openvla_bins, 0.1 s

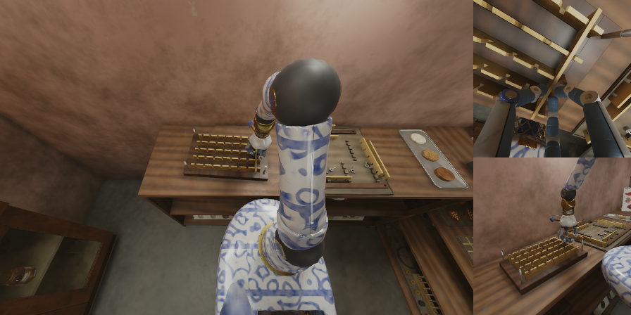R 97 -17 778, -1 53 85, 99 9 -4, 12, tips 0 -17 146, 10 7 145, -10 8 146. Base. Head 0 57. Camera 728, 0 -54 -84

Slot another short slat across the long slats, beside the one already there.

134 121 121 128 131 133 38 128 129 129 129 128 129 128 128 128 128 128 128 128 128
